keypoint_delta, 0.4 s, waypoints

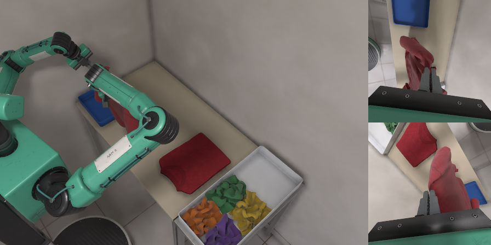R -263 976 891, 31 91 28, -92 36 -16, 2. L -435 977 1095, 38 88 27, 73 -47 50, 3. Base. Camera 1543, 0 79 61, 100 0 0

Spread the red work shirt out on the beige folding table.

R500500501495502500503498501 L499500501498502498504498503 B391519500
